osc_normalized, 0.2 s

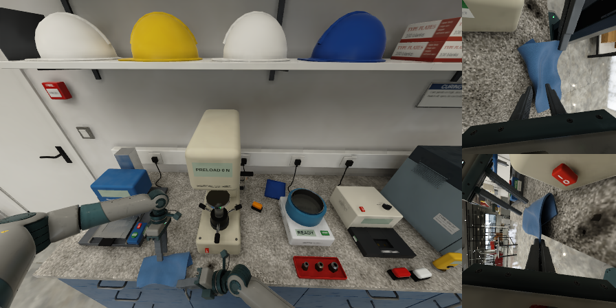R 351 208 885, 6 88 -47, -3 -47 -88, 3. L 449 317 908, -40 0 -92, -92 -2 40, 35. Camera 144 5 1658, 83 2 -56, 3 -100 0

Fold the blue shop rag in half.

[0.000, 0.000, 0.000, 0.000, 0.000, 0.000, 1.00, 0.030, -0.017, 0.152, 0.019, -0.083, 0.081, 0.45]
